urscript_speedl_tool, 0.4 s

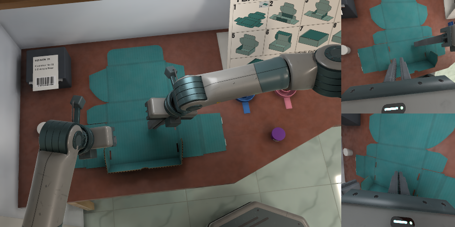R -50 1025 322, -38 92 -1, 92 38 13, 4. L -167 959 254, 21 95 23, 97 -23 7, 13. Base. Camera 1072, 0 94 33, 100 0 0

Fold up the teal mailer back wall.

speedl(in_tool([0.121, 0.140, -0.091, -0.58, -0.08, 0.02]), a=5) # right
rq_move(96) # right
speedl(in_tool([0.214, -0.091, 0.076, 0.36, -0.41, -0.05]), a=5) # left
rq_move(96) # left
set_base([0.000, 0.000, 0.000])
